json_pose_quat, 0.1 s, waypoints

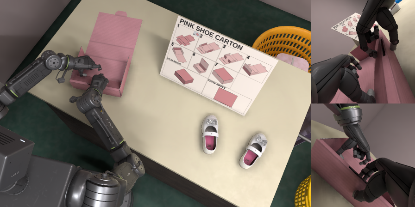R 527 -14 57, 26 2 -97, 96 8 26, 32, tips 13 13 104, 20 58 105, 5 57 105, -8 34 55, -18 33 50. L 586 39 41, 11 -24 -96, -42 87 -26, 37, tips 16 -5 94, 13 -72 95, 5 -37 62, -8 -34 56, -18 -33 50. Base. Camera 41 -376 1281, 35 8 -93, 23 -97 0
{"right": {"position": [0.527, -0.014, 0.057], "rotation": [0.089, 0.671, 0.730, 0.094], "gripper": 0.032, "thumb": [0.013, 0.013, 0.104], "index": [0.020, 0.058, 0.105], "middle": [0.005, 0.057, 0.105], "ring": [-0.008, 0.034, 0.055], "little": [-0.018, 0.033, 0.050]}, "left": {"position": [0.586, 0.039, 0.041], "rotation": [0.028, -0.221, 0.966, -0.130], "gripper": 0.037, "thumb": [0.016, -0.005, 0.094], "index": [0.013, -0.072, 0.095], "middle": [0.005, -0.037, 0.062], "ring": [-0.008, -0.034, 0.056], "little": [-0.018, -0.033, 0.050]}, "base": [0.000, 0.000, 0.000]}

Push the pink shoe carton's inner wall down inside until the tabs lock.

{"right": {"position": [0.524, -0.013, 0.056], "rotation": [0.093, 0.674, 0.726, 0.098], "gripper": 0.015, "thumb": [0.013, 0.018, 0.104], "index": [0.020, 0.054, 0.105], "middle": [0.005, 0.054, 0.105]}, "left": {"position": [0.588, 0.039, 0.043], "rotation": [0.034, -0.227, 0.965, -0.130], "gripper": 0.036, "thumb": [0.016, -0.005, 0.095], "middle": [0.005, -0.037, 0.063], "little": [-0.018, -0.033, 0.051]}}
